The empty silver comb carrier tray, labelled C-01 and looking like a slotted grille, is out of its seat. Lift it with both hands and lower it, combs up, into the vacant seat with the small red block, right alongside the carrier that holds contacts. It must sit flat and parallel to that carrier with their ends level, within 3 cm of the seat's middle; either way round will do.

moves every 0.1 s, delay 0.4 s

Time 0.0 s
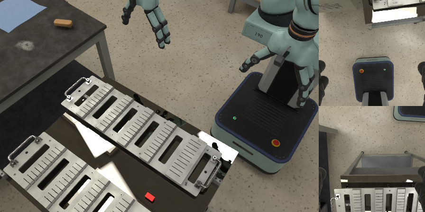C556 R485648434500600500578500437152t500408677i515590678m485590678e549546486 L580640368500600500422500563152t500592677i515409678m485409678e661539387

hold
R499500500500502500500t500504500i500497500m500497500 Lt500496500i500504500m500504500
R498501499499504501500t500507500i500493500m500493500 L499501499499500501500t500493500i500508500m500508500
R495502498497508502500t500510500i500490500m500490500 L497503497498500501500t500490500i500510500m500510500
R492502498496514503500t500510500i500489500m500489500 L496504495497500502500t500489500i500510500m500510500
R487504497494520503500t500509500i500490500m500490500 L494505492496499503500t500491500i500510500m500510500
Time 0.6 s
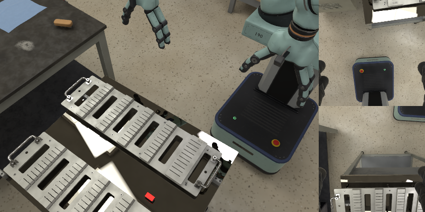C556 R485648434500600500578500437152t500408677i515590678m485590678e549546486 L580640368500600500422500563152t500592677i515409678m485409678e661539387

R484505495492525504500t500507500i500490500m500490500 L492507490495499504500t500493500i500511500m500511500
R480507495490530504500t500506499i500490499m500490499 L490510488494499505500t500494500i500511500m500511500
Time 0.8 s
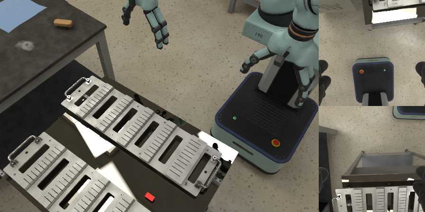C556 R484648433499600499575500434149t500414677i515585679m485585679e549546486 L580641368499600499422500563149t500587677i515416678m485416678e661539387

R477508494487534504500t500506499i500490499m500490499 L488511487493499506500t500494500i500511500m500511500
R474510492486535503500t500507500i500489500m500489500 L486513484492499506500t500493500i500511500m500511500
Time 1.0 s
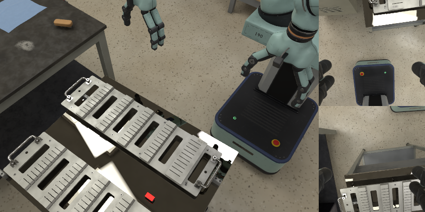C556 R482649433497600496567499426135t500420677i515578679m485578679e549546487 L579642367498600497422500563135t500580677i515422678m485422678e661539387

R470512491485535502500t500508500i500489500m500489500 L485515482492499506500t500493500i500511500m500511500
R467513490484535501500t500508500i500489500m500489500 L484517481493499506500t500492500i500511500m500511500
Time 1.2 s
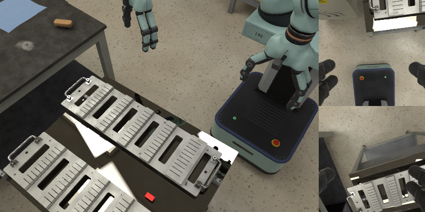C556 R478650431493599491551496414125t500425677i515572679m485572679e548546487 L577643364495600493421500562125t500576677i515428678m485428678e660539387

R467514491482534499500t500508500i500488500m500488500 L484517481493500506500t500492500i500511500m500511500
R467514491481533498500t500508500i500488500m500488500 L484518481492500506500t500491500i500512500m500512500
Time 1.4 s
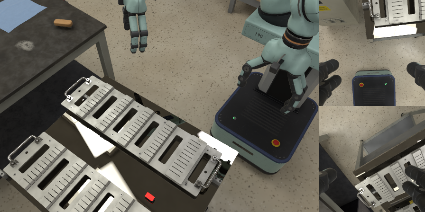C556 R473652430488598484528488405115t500428676i515566678m485566678e548547487 L574646361491599488421500561114t500572677i515435678m485435678e659539388

R467514491481533497500t500509500i500488500m500488500 L484519481492499506500t500491500i500512500m500512500
R468515490480533496500t500509500i500488500m500488500 L484519482492499507500t500491500i500512500m500512500
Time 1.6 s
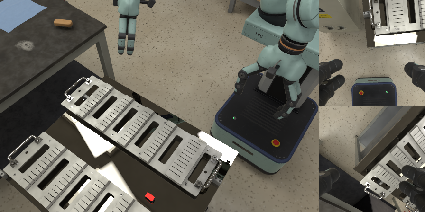C556 R465655427481595476497475403100t500434677i515557678m485557678e545549486 L570650356486597481420501560101t500566677i515443678m485443678e655541388

R468516490479532496500t500509500i500495500m500495500 L484519481493499507500t500491500i500505500m500505500
R468516490478531495500t500509500i500495500m500495500 L485520482493499506500t500491500i500505500m500505500
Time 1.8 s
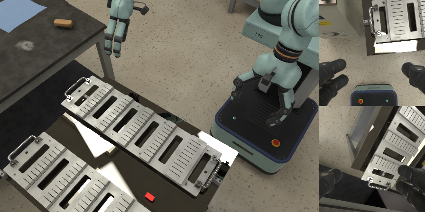C556 R459657425477593471479466408092t500438677i515552678m485552678e544551486 L567653353484596478420501560092t500562677i515448678m485448678e654542388

R468517491477530493500t500510500i500496500m500496500 L485521482492499506500t500490500i500504500m500504500
R468518491476529492500t500511500 L485521483492499507500t500489500
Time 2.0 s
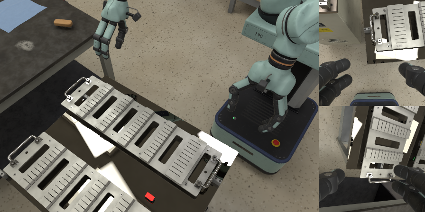C556 R452660423472589465457456421080t500443677i515545678m485545678e540554485 L564657349480594472420501560079t500557677i515455678m485455678e650544389

R468518492475528491500t500503500i500497500m500497500 L486522484492499507500t500497499i500504499m500504499
R469519490474527490500t500513498i500488498m500488498 L487523484493499506500t500487497i500511498m500511498
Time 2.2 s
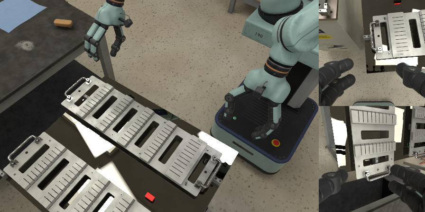C556 R446664420467585459439447441070t500448677i515541678m485541678e537558485 L560661344476592468419500559070t500552677i515459678m485459678e647545390

R469520490473526489500t500502500i500499500m500499500 L487524484493500506500t500498500i500501500m500501500e464523535
R472520491473524489500t500504500i500498500m500498500 L488523485492499506500t500495500i500502500m500502500
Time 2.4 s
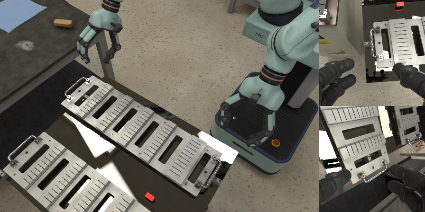C556 R439667418462580453425444464062t500454677i515539678m485539678e532563486 L557665340473589462419500559062t500546677i515461678m485461678e642548391

R475519493472523488500t500498501i500505501m500505501 L489520488491499507500t500502501i500495501m500495501
R478517495472522488500 L491517490492499507500
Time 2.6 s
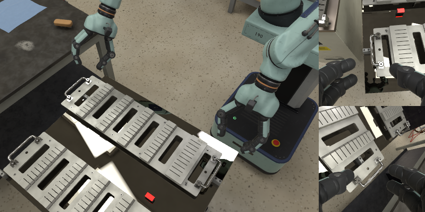C556 R432671416458574448416446490057t500458677i515537678m485537678e528569488 L554670337469585458419499558056t500542677i515464678m485464678e637551395

R481515495474519488500 L493516491493500506500
R485511496477516489500 L494513492494500505500
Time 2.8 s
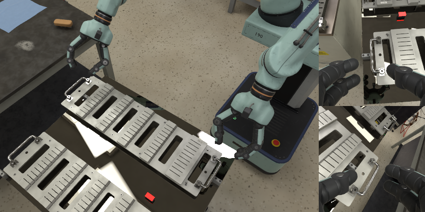C556 R424676413453566441412457522049t500462676i515534678m485534678e520582493 L551677333465581453418499558049t500538676i515467678m485467678e626558405

R488509497481512491500 L496510494495499504500e483526523
R492506499486508494500 L497507496496499503500e489518516
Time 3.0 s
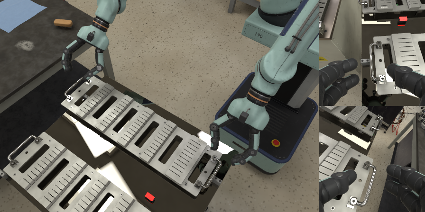C556 R420680412450559437414472543051t500462677i515535678m485535678e516592499 L549680331462577448418498557050t500538676i515465678m485465678e619565413

R495504499490505496500 L498505498497500502500e493512510
R497502499 L499503499
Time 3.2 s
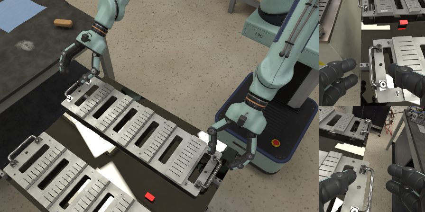C556 R417682411448555435417484554052t500462677i515536678m485536678e515597502 L547683329460574446418498558052t500538676i515464678m485464678e616568416

R499501499498501500500
hold
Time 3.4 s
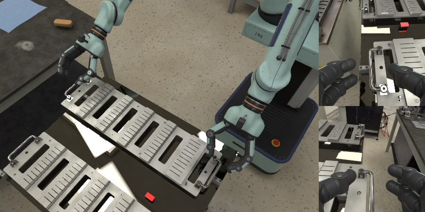C556 R415684410446550433421497561052t500461677i515536678m485536678e514605506 L547684328458571443418497557052t500538676i515464678m485464678e613573421

hold
hold
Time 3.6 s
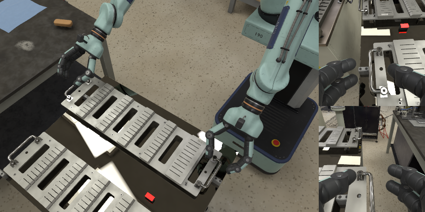C556 R414684410445548432423502564052t500461677i515536678m485536678e513610508 L546685328458570442418497557052t500538676i515464678m485464678e611576422

R499502498t500502500i500498500m500498500 L500501498t500498500i500502500m500502500
R498503496t500505500i500495500m500495500 L499504497t500495500i500505500m500505500
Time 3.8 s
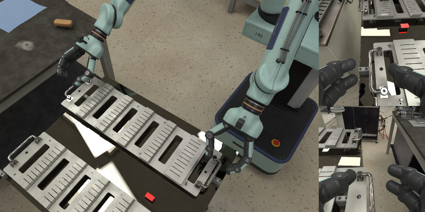C556 R414685410444547432423503564052t500461677i515536678m485536678e513611508 L546685328457570442418497557052t500538676i515464678m485464678e611577423

R498506495t500505500 L497507496
R497509495t500505500i500495500m500495500 L497510495t500495500i500505500m500505500
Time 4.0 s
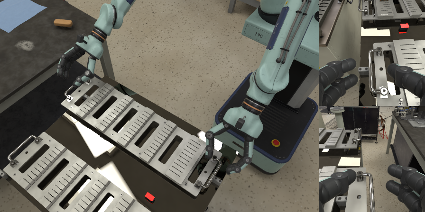C556 R414684410444547431423503564052t500461677i515536678m485536678e513612509 L546685328457570442418497557052t500538676i515464678m485464678e611577423

R497512495t500505500i500495500m500495500 L497512495t500495500i500505500m500505500e495510493
R497514495t500505500i500495500m500495500 L497514496t500495500i500505500m500505500e495510493
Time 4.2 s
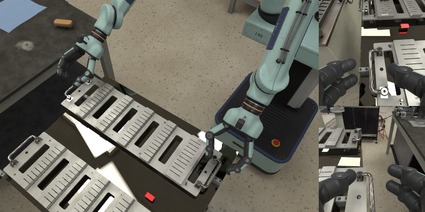C556 R413685410444547431423503564051t500462677i515536678m485536678e513612509 L546686327457570442418498557051t500537676i515464678m485464678e611577423

R499515497t500505500i500495500m500495500 L498515497t500495500i500505500m500505500e495511494
R499514498t500505500i500495500m500495500 L499515498t500495500i500505500m500505500e495511497
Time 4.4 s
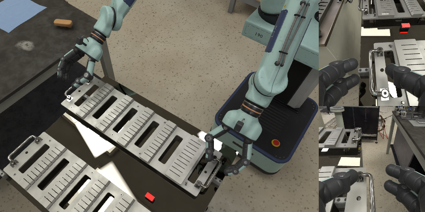C556 R413687408444547431423503564043t500466677i515532678m485532678e512614506 L545688326458570442418498557042t500533676i515468678m485468678e609579421

R499511500t500505500i500495500m500495500 L499511499t500495500i500505500m500505500e496509498
R500509499t500505500i500495500m500495500 L500508499t500496500i500505500m500505500e498506498
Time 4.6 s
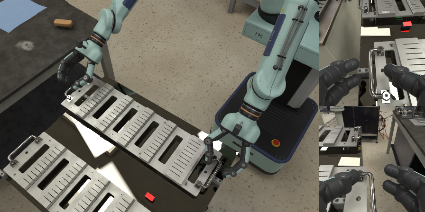C556 R412689407444547431423503564038t500469677i515530678m485530678e512615506 L545690325458570442418498557038t500531676i515471678m485471678e609580420

R500506500t500505500i500495500m500495500 L501506500t500496500i500505500m500505500e499504498
R500504500t500505500i500495500m500495500 L501504500t500496500i500505500m500505500e499502498
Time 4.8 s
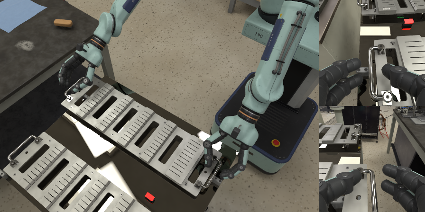C556 R412693407444547431423503564031t500472677i515526678m485526678e512619504 L544694325458570442418498557031t500527676i515474678m485474678e607584419

R500502500t500505500i500495500m500495500 L500503500t500496500i500505500m500505500e499501498
R500503500t500505500i500495500m500495500 L500503500t500496500i500505500m500505500e499502498
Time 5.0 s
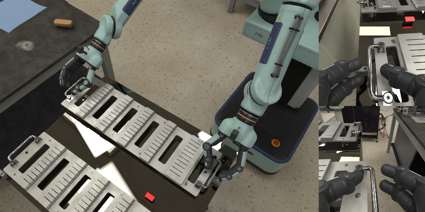C556 R412695407444547431423503564026t500475677i515524678m485524678e512620504 L544696324457570442418498557026t500525676i515476678m485476678e607584419

Rt500505500i500495500m500495500 L500503500t500496500i500505500m500505500e500501499
R500502500t500505500i500495500m500495500 Lt500496500i500505500m500505500e500501499
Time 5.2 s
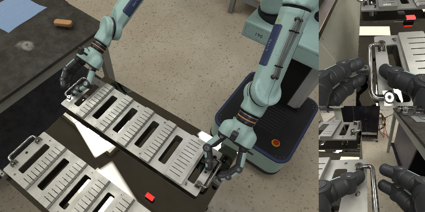C556 R412696407444547431423503564021t500478677i515521678m485521678e511622504 L544697324457570442418498557021t500523676i515479678m485479678e607585418

Rt500506500i500495500m500495500 Lt500495500i500505500m500505500
Rt500506500i500495500m500495500 Lt500495500i500505500m500505500
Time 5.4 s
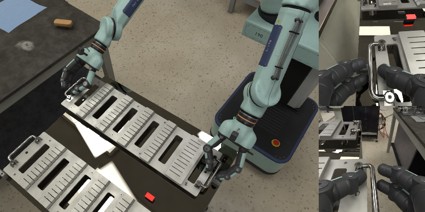C556 R412696407444547431423503564015t500481677i515518678m485518678e511622504 L544698324457570442418498557016t500520676i515482678m485482678e606586418

Rt500506500i500495500m500495500 Lt500495500i500501500m500505500
Rt500506499i500498500m500495500 Lt500495500m500505500
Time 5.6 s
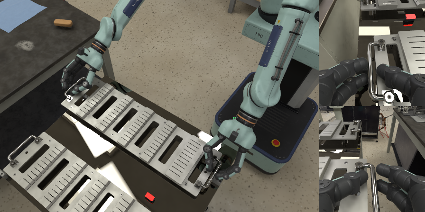C556 R412696406444547431423503564009t500483677i515515678m485515678e511623504 L544698325457569442418497557011t500519677i515485678m485485678e606586417

Rt500511494i500492496m500493496 Lt500494500m500501500
Rt500522488i500483492m500485492 Lt500494499m500500499
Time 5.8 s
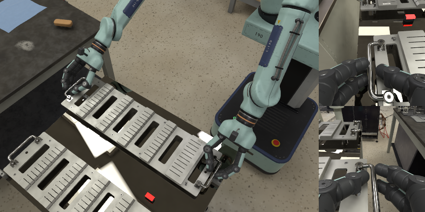C556 R412696406444547431423503564004t500486677i515512678m485512678e511623504 L544698324457569442418497557006t500516677i515487679m485488678e607586417

Rt500530482i500476488m500480489 Lt500494497i500506498m500506497
Rt500527483i500477488m500484491 Lt500484492i500515494m500517493
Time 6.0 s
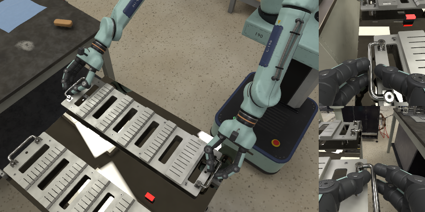C556 R412696406444547431423503564001t500487678i515511679m485510678e511623504 L544697324457569442418497557004t500515677i515487679m485489679e607586417

Rt500528484i500476488m500485493 Lt500474485i500523489m500525488
Lt500472483i500524488m500525487
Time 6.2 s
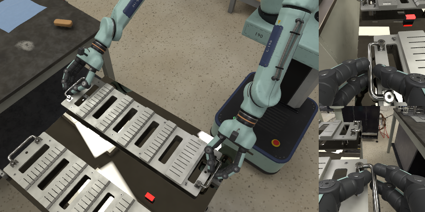C556 R412696406444546431423503564000t500489676i515510678m485506676e511623504 L544697324457569442418497557002t500513677i515487679m485489679e607586417

L501502500t500471483m500524488
Lm500523488
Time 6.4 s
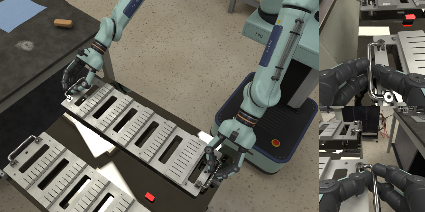C556 R412696406444546431423503564000t500491676i515510678m485503675e511623504 L544698324457569442418497557000t500512677i515488678m485490678e607586417

hold
R500501502 L501500500
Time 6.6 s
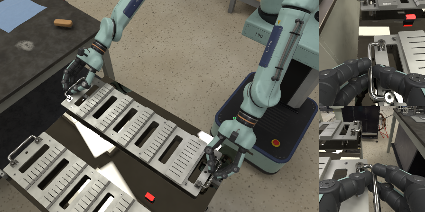C556 R412696406444546431423503564000t500491676i515510678m485503675e511623504 L544698324457569442418497557000t500511676i515490677m485493678e606586417

R500498502 L501497500
R500493502 L501491500
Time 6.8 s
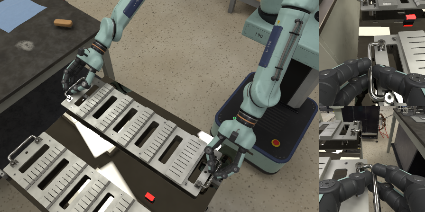C556 R412696406444546431423503564000t500491676i515510678m485503675e511623504 L544698324457569442418497557000t500510676i515490677m485493678e606586418

R500486503500500499500 L501483500
R499478502 L501474500499500500500
R499470501 L501470500
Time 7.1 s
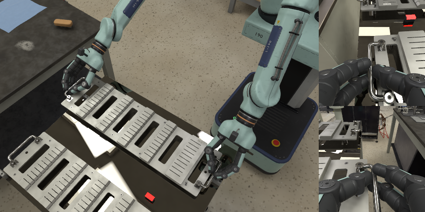C556 R412696406444546431423503564000t500491676i515510678m485503675e511623504 L544698324457569442418497557000t500510676i515490677m485493678e606586418

R500468502499500500500 L502468500
R500472502 L502471500500500499500
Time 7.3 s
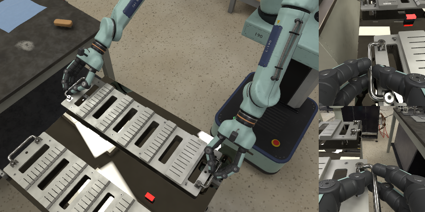C556 R412696406444547432423503564000t500491676i515510678m485503675e512621504 L544697324458570442418498557000t500510676i515490677m485493678e607584418

R500476501 L502476500
R500482501 L502483500
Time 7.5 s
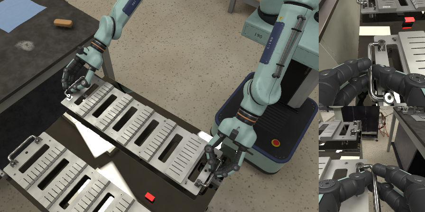C556 R412693406445548432424503564000t500491676i515510678m485503675e512617504 L544692325458569442418498557000t500510676i515490677m485493678e609581418

Rt500527484i500475487 L502489499
R499490501
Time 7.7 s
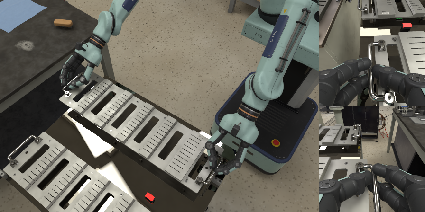C556 R412689407445548432424504564000t500491676i515510678m485503675e512615504 L544688325458569442418498557000t500510676i515490677m485493678e610578418

hold
R499491501
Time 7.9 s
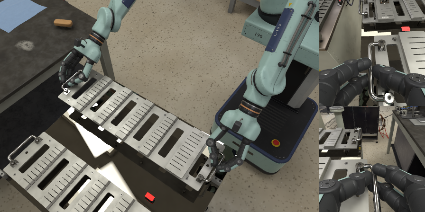C556 R412686407445548432424504564000t500491676i515510678m485503675e512611504 L544684325458570442418499557000t500510676i515490677m485493678e612575418

hold
R499492500
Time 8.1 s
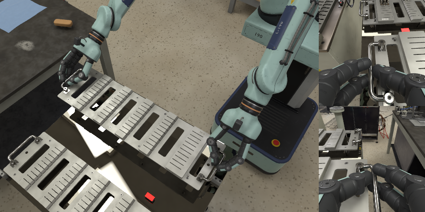C556 R412685407445548432424504564000t500491676i515510678m485503675e512610504 L544682325459570442418499557000t500510676i515490677m485493678e612574418

R498492497 L501494496
R497492491 L499494490
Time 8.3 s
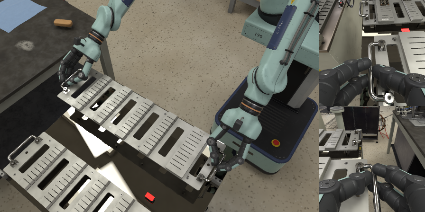C556 R412684406445548432424504564000t500491676i515510678m485503675e512610503 L544682325459570442418499557000t500510676i515490677m485493678e612574418

R494492481 L496495480
R491493472 L493497471
R489496464 L491499462
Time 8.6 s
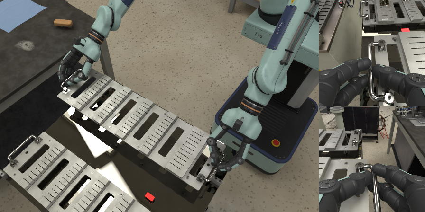C556 R412684406445548432424504564000t500491676i515510678m485503675e512610503 L544682325459570442418499557000t500510676i515490677m485493678e612574418

R488500461 L490501459499500501500
R488503463499500501500 L490503461
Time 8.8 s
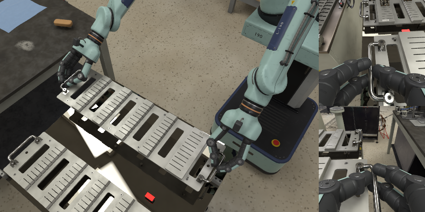C556 R411685405445548431424504564000t500491676i515510678m485503675e512610501 L543682323459570442418499557000t500510676i515490677m485493678e612574416

R490506469 L492506466
R494510479 L495510476
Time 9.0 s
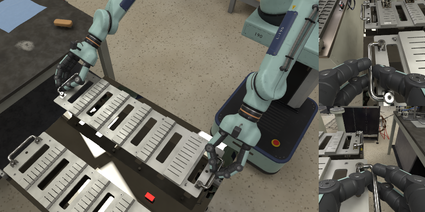C556 R409684399445547431423504564000t500491676i515510678m485503675e512611494 L542683318459570442418499557000t500510676i515490677m485493678e612576411

R496512487500500501500 L497513485
R498514496 L499514494
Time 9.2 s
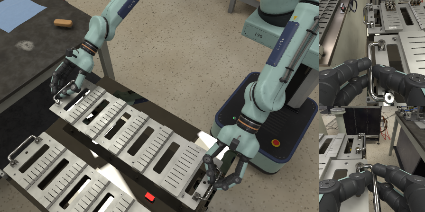C556 R407685390445547431423504564000t500491676i515510678m485503675e512613483 L539684309459570441418499557000t500510676i515490677m485493678e612579403

R499513501 L500513498
R500511503 L501509500
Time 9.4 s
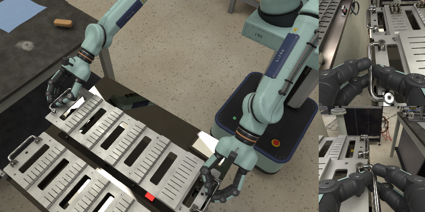C556 R405688383445547431423505564000t500491676i515510678m485503675e513619473 L537686302459570441417499556000t500510676i515490677m485493678e612583396

R500507503 L501506500
R500503503 L501502500
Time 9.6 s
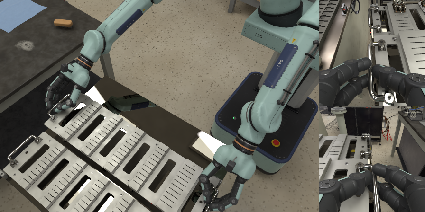C556 R404691379445547431423504564000t500491676i515510678m485503675e514624468 L537691298459570441417499556000t500510676i515490677m485493678e611587393

R501501503 L502500500
hold
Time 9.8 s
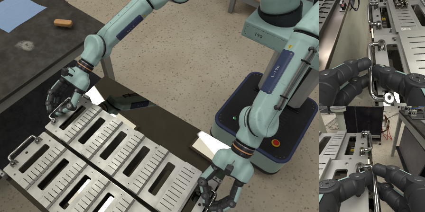C556 R404696379445547431423504564000t500491676i515510678m485503675e515630466 L536696298459569441418499557000t500510676i515490677m485493678e609592392

hold
R500497501i500474486
